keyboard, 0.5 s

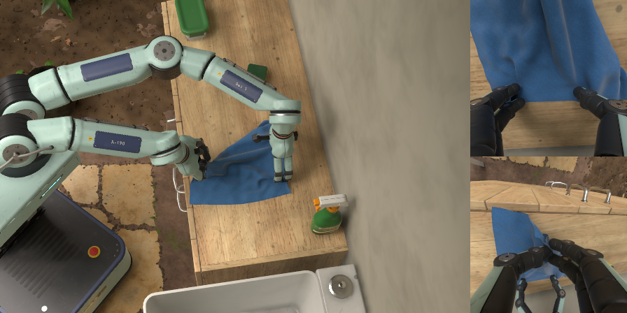R -81 1610 777, 30 91 30, -19 -25 95, 0, tips 0 -6 173, 15 9 176, -15 8 176. L 151 1667 814, 1 100 -1, -13 2 99, 95, tips 0 58 177, 15 -62 178, -15 -57 178. Camera 2509, 1 90 44, 100 -1 0

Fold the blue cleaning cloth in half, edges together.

L> z35 thumb 0 13 -3 index 0 2 0 middle 0 -13 -2
